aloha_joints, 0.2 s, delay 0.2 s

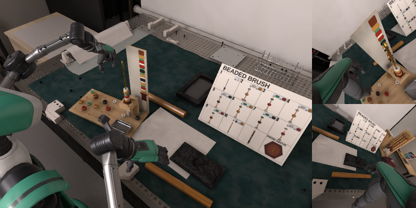R joints 96 92 -43 141 -95 102 -114, 382 -311 1033, 0 0 -100, 92 -38 0, 96, tips 15 -12 123, 21 106 124, 4 106 125, -13 107 122, -28 104 102. L joints 115 34 -67 90 70 -98 51, 594 112 1084, -4 0 -100, -100 -1 4, 26, tips 15 -18 124, 15 -75 125, 7 -44 74, -10 -40 65, -21 -39 59. Torso joints 156. Base. Camera 116 -598 1706, 52 47 -72, 66 -75 -1
[2.003, 0.591, -1.178, 1.569, 1.220, -1.714, 0.889, 0.27, 0.015, -0.018, 0.124, 0.015, -0.075, 0.125, 0.007, -0.044, 0.074, -0.010, -0.040, 0.065, -0.021, -0.039, 0.059, 1.681, 1.607, -0.756, 2.455, -1.656, 1.773, -1.983, 1.00, 0.015, -0.012, 0.123, 0.021, 0.106, 0.124, 0.004, 0.106, 0.125, -0.013, 0.107, 0.122, -0.028, 0.104, 0.102, 0.156, 0.000, 0.000, 0.000]

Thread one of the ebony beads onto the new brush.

[1.869, 0.776, -1.265, 1.803, 1.117, -1.626, 1.071, 0.22, 0.015, -0.021, 0.124, 0.015, -0.072, 0.125, 0.006, -0.044, 0.074, -0.010, -0.041, 0.066, -0.021, -0.039, 0.060, 1.682, 1.605, -0.754, 2.454, -1.655, 1.777, -1.983, 1.00, 0.015, -0.012, 0.123, 0.021, 0.106, 0.124, 0.004, 0.106, 0.125, -0.013, 0.107, 0.122, -0.028, 0.104, 0.102, 0.156, 0.000, 0.000, 0.000]
